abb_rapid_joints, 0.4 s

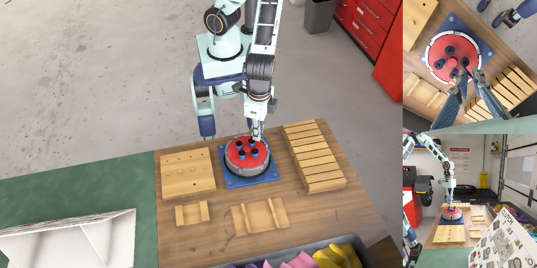R joints -47 31 -52 119 34 46 99, 442 34 140, 0 0 -100, -83 56 0, 13. Torso joints 430. Base. Camera 1023 -134 903, -63 -2 -77, 13 98 -13
MoveAbsJ [-47.2,31.2,-51.7,118.6,34.4,46.5,98.5], vmax, fine, tool0;
g_MoveTo 12.8;
Set_torso [429.8];
Set_base [0.0,0.0,0.0];

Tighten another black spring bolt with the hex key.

MoveAbsJ [-49.1,33.5,-54.9,118.0,37.8,48.0,111.8], vmax, fine, tool0;
g_MoveTo 0.0;
Set_base [0.0,-0.1,0.0];
